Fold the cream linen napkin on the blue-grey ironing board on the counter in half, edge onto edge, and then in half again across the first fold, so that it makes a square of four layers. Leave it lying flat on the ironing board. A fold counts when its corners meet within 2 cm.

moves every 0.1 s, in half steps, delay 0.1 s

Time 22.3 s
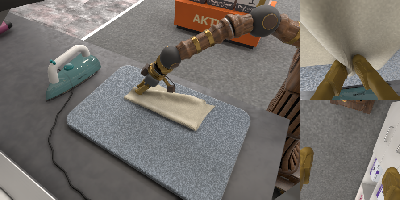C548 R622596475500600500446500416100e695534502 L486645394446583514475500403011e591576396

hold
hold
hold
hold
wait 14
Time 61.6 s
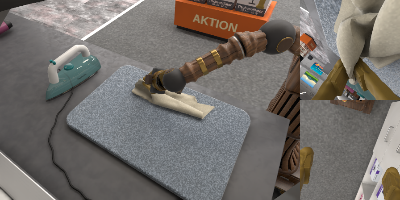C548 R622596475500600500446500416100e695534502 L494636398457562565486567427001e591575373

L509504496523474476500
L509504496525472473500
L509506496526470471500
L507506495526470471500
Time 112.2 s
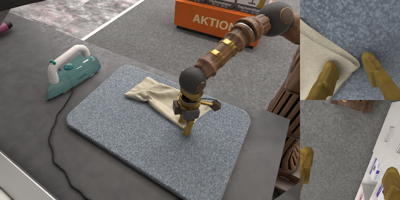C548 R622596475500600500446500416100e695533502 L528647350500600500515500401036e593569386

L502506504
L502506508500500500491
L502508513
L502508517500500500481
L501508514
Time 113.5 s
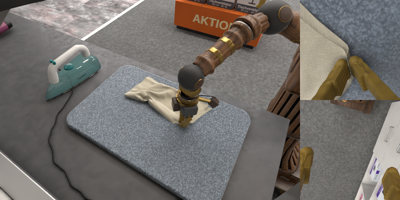C548 R622596475500600500446500416100e695534502 L527648354500600500515500401002e593569388

hold
L506500501501498498500
L512494500500496500500
L521490496500490500500
L532488493500486500500
L538488490500482500500e497508521
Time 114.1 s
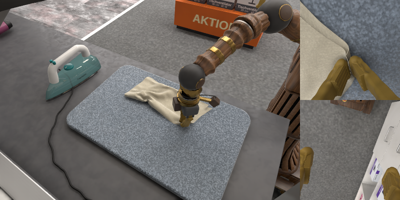C548 R621596475500600500446500416100e695534502 L529647354500600500518500402002e593568389

L539494488500482500500e497508521
L533498491500484500500
L526500492500488500500
L517500494
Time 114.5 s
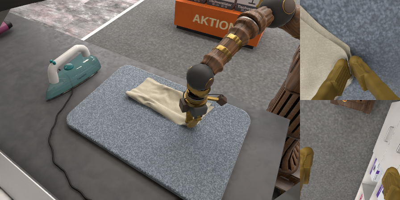C548 R622596475500600500446500416100e695533502 L534646352500600500527500404002e595565391

hold
hold
hold
hold
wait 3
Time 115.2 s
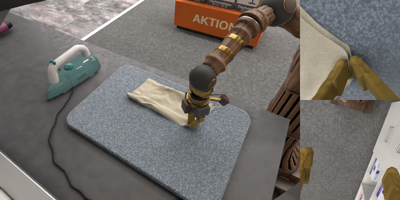C548 R622596475500600500446500416100e695533502 L535647352500600500529500404002e595565392

hold
hold
hold
hold
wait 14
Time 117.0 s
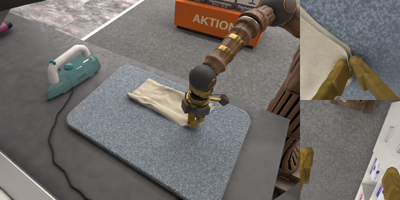C548 R622596475500600500446500416100e695533502 L535647352500600500529500404002e595565392

hold
hold
hold
hold
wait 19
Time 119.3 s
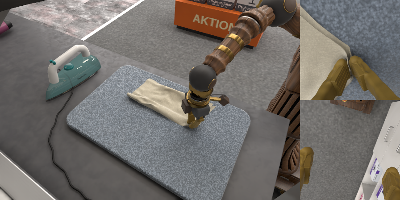C548 R622596475500600500446500416100e695533502 L535647352500600500529500404002e595565392

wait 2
L504498498500500500522
L505500496
L505498491
L506488490
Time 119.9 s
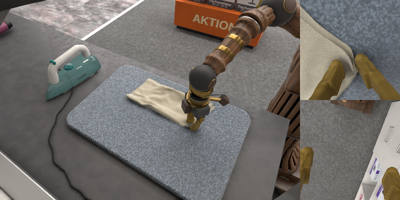C548 R622596475500600500446500416100e695533502 L535647352500600500529500404024e595565392

L505472491
L505452496
L503438502500502500510
L499436513500510504500
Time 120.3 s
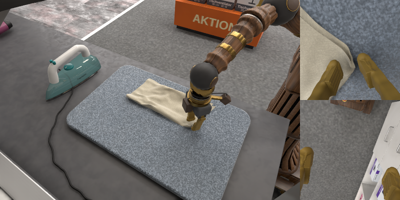C548 R622596475500600500446500416100e695533502 L535643351500600500529500404024e596563391

L495442525500520507500
L488456541500532512500
L483468557503540515500
L478480570502546517500
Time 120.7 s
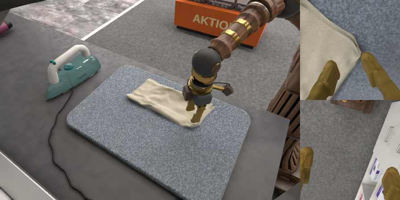C548 R622596475500600500446500416100e695533502 L534634355496600501518501402034e599559392

L475488576503548518500e503506534
L474494580502548517500e499510534
L474496580503548518500e497512529
L474496580503548518500
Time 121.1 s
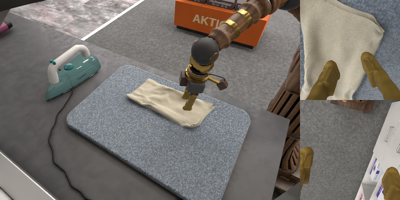C548 R622596475500600500446500416100e695533502 L529633367488599504493503400034e603555396

L477498579503548518500
L476500581503548518500
L475504578503548518500
L478510570502544517500
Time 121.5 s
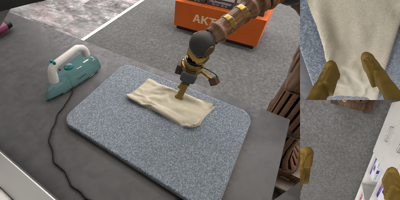C548 R622596475500600500446500416100e695534502 L525633379480598509468503405034e605553399

L482516559503538515500
L487518546502530513500
L490516533501524510500
L495510520
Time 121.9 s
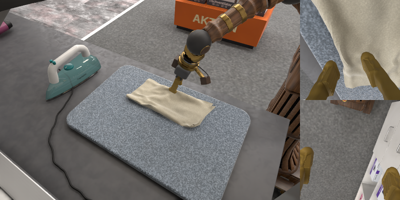C548 R622596475500600500446500416100e695534502 L522635388475596515449500414034e606552399

hold
hold
hold
hold
L506516501502500501497
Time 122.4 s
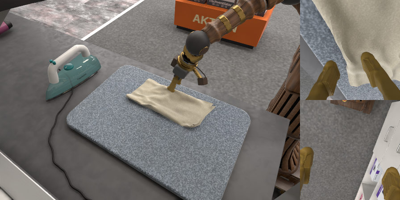C548 R622596475500600500446500416100e695534502 L521636390474595516445499417034e605552399

L507532504504500500500
L507544504e468544511
L506542501
L504532500
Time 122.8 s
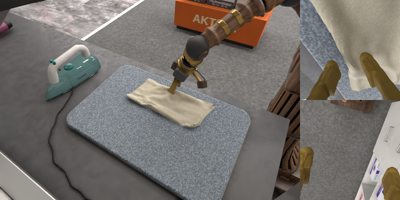C548 R622596475500600500446500416100e695534502 L521641391474595518445501417031e605553398

L504518498500500500488
L502510497
L500506496500500500490
hold
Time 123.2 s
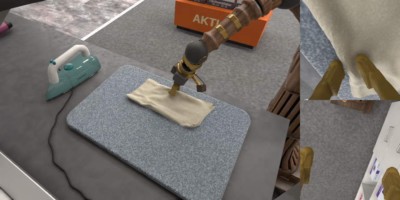C548 R622596475500600500446500416100e695533502 L521644391475595518445501417016e603555398

L500502496
hold
hold
hold
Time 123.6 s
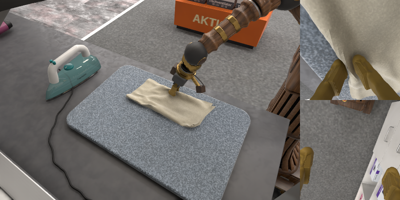C548 R622596475500600500446500416100e695533502 L521645391475595518445501417011e602556398

L504498498499500502495
L504498498499500502495
hold
L503496499500500500495
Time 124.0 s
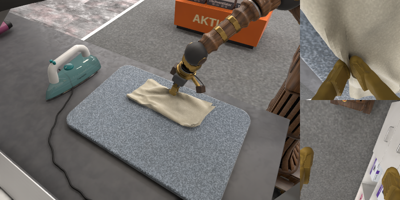C548 R622596475500600500446500416100e695533502 L521645391474595517445500417002e602556398

hold
hold
hold
hold
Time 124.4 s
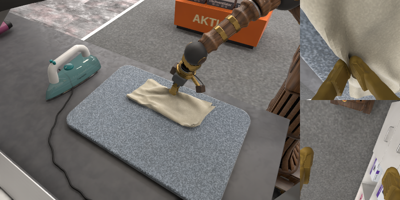C548 R622596475500600500446500416100e695533502 L521645391475595517445501417002e602556398

L504498498503500499500
L505492496513500494500
L505484496524500486500
L503476495533500480500
L503472495540500475500
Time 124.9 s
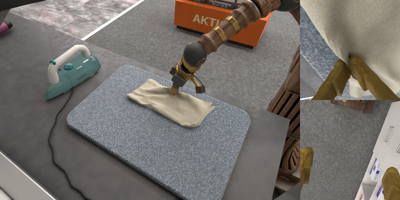C548 R622596475500600500446500416100e695533502 L521644391477595522445506417002e602556396

L503474495542500471500
L504476493544500472500
L505482491541500473500
L507488492536500477500
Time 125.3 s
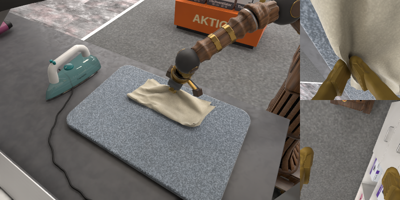C548 R622596475500600500446500416100e695533502 L521641390490591541448531420002e597561384

L506492494525500485500
L506496497
L505496499506500497500
hold
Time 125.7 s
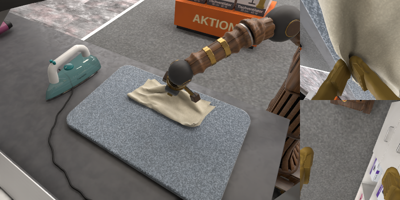C548 R622596475500600500446500416100e695533502 L521639389499584555452548427002e594568376

hold
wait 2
L507498500
hold
hold
